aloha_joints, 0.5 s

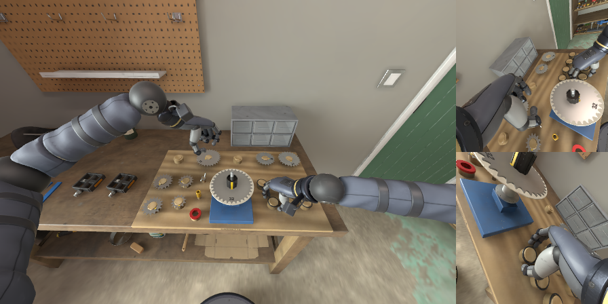R joints 89 61 -109 130 -133 46 -129, 444 -153 38, 1 2 -100, 82 58 2, 49, tips 15 15 124, 24 79 125, 6 79 125, -10 40 66, -22 39 60. L joints 82 44 -64 110 84 -71 29, 508 76 225, -10 -18 -98, -77 64 -3, 16, tips 17 -25 106, 17 -69 107, 6 -43 74, -10 -40 66, -22 -39 60. Torso joints 703. Base. Camera 134 3 543, 75 3 -66, 3 -100 0
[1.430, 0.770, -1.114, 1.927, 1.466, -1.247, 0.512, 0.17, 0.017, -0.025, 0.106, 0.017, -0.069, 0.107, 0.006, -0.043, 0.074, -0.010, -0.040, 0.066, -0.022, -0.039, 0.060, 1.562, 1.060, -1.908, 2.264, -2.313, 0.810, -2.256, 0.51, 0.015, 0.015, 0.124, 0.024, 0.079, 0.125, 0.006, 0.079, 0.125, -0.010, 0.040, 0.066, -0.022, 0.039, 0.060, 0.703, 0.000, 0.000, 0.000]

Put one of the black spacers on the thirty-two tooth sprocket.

[1.430, 0.770, -1.114, 1.927, 1.466, -1.247, 0.512, 0.17, 0.017, -0.025, 0.106, 0.017, -0.069, 0.107, 0.006, -0.043, 0.074, -0.011, -0.040, 0.066, -0.021, -0.039, 0.060, 1.562, 1.060, -1.907, 2.263, -2.312, 0.810, -2.257, 0.37, 0.015, 0.017, 0.124, 0.024, 0.069, 0.125, 0.006, 0.068, 0.125, -0.010, 0.040, 0.066, -0.021, 0.039, 0.060, 0.703, 0.000, 0.000, 0.000]
